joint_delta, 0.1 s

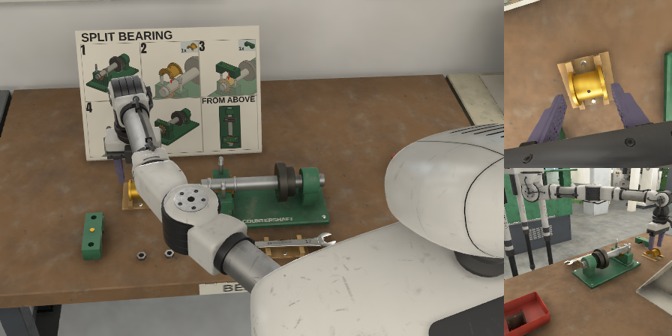R joints -30 90 91 34 -91 -89 13, 931 159 941, 0 0 -100, -30 -95 0, 60. Torso joints 688. Camera -80 343 1908, 67 -30 -68, -39 -92 3

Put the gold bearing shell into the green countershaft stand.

R500496500499502504500503
